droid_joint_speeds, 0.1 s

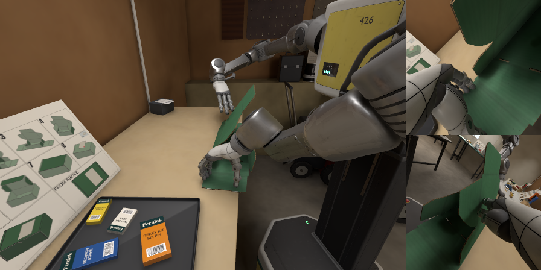R joints -5 81 -17 107 -59 61 95, 384 -363 951, 1 12 -99, 9 99 12, 37, tips 31 105 101, 29 155 105, 5 162 115, -19 156 105. L joints 74 46 -113 122 9 -47 93, 506 32 868, 1 -1 -100, -76 65 -2, 85, tips 10 -1 134, 25 -101 136, 7 -102 135, -11 -101 132. Torso joints 782. Camera 636 527 1263, -14 -89 -43, -98 17 -4

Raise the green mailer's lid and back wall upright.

[0.00, 0.00, 0.00, 0.00, 0.00, 0.00, 0.00, 0.64, 0.000, 0.000, 0.000, -0.001, 0.015, -0.028, 0.000, 0.000, 0.000, 0.000, 0.000, 0.000, 0.00, 0.00, 0.00, 0.00, 0.00, 0.00, 0.00, 0.33, 0.000, 0.000, 0.000, 0.000, 0.000, 0.000, -0.018, -0.001, -0.002, 0.000, 0.000, 0.000, 0.000]
